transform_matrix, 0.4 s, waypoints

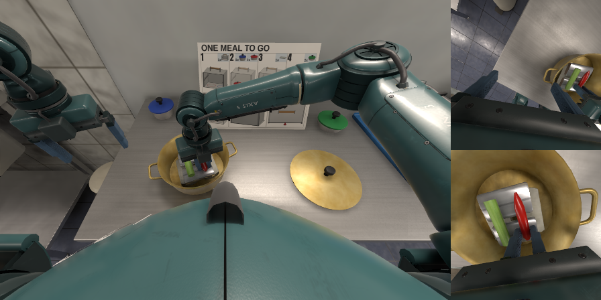R 375 66 55, 1 0 -100, 35 -94 0, 20. L 337 298 181, 0 0 -100, 35 -94 0, 110. Base. Head 0 52. Camera 104 0 475, 62 0 -79, 0 -100 0
right matrix: 0.937 0.350 0.008 0.375 0.350 -0.937 -0.002 0.066 0.007 0.005 -1.000 0.055; gripper: 0.020
left matrix: 0.936 0.351 0.001 0.337 0.351 -0.936 -0.002 0.298 0.000 0.002 -1.000 0.181; gripper: 0.110
base: 0.000 0.000 0.000
head: -0.001 0.907

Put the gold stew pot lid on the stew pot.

right matrix: 0.937 0.350 0.009 0.375 0.350 -0.937 -0.002 0.065 0.007 0.005 -1.000 0.057; gripper: 0.032
